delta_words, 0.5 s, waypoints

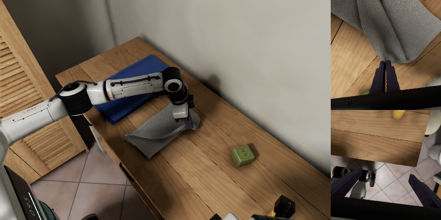R 126 580 47, 0 100 0, 64 0 -77, 128. L 79 742 522, 27 96 2, 5 -3 100, 4. Camera 813, -2 78 63, 100 2 0

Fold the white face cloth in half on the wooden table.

R right 0 L left 28 up 36 away 96 tipnear 7 ccw 22 tipright 11 close 1
